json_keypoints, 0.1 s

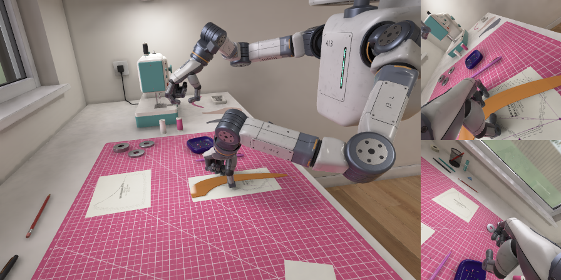R 520 -104 176, 0 0 -100, 100 0 0, 12, tips 17 28 106, 18 66 107, 6 44 74, -10 40 66, -22 39 59. L 433 84 -2, 0 0 -100, -12 99 0, 23, tips 16 -20 106, 17 -74 107, 7 -43 72, -10 -41 64, -21 -40 58. Camera 550 739 391, -11 -92 -37, -99 14 -6
{"right": {"points": [520.5, -104.1, 296.5, 504.7, -104.0, 176.5, 536.3, -104.0, 176.5], "thumb": [17.3, 28.2, 106.0], "index": [17.6, 65.8, 107.4], "middle": [6.3, 43.6, 74.3], "ring": [-9.8, 40.2, 65.7], "little": [-21.5, 39.1, 59.4]}, "left": {"points": [432.8, 83.9, 118.4, 430.2, 105.7, -1.6, 435.4, 62.5, -1.6], "thumb": [16.1, -20.2, 106.1], "index": [16.6, -73.8, 106.6], "middle": [6.5, -43.4, 71.9], "ring": [-9.9, -40.7, 63.7], "little": [-21.5, -39.7, 57.7]}}

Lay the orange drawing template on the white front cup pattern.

{"right": {"points": [517.1, -102.0, 293.0, 501.2, -101.5, 173.0, 532.9, -102.6, 173.0], "thumb": [17.6, 28.1, 105.9], "index": [17.5, 66.0, 107.5], "middle": [6.2, 43.6, 74.7], "ring": [-9.9, 39.6, 65.9], "little": [-21.4, 39.1, 59.9]}, "left": {"points": [433.0, 85.6, 123.9, 430.2, 103.7, 3.9, 434.8, 67.2, 3.9], "thumb": [16.9, -24.4, 105.1], "index": [17.1, -70.3, 105.7], "middle": [6.5, -43.4, 69.0], "ring": [-9.9, -40.6, 60.8], "little": [-20.8, -39.7, 56.0]}}
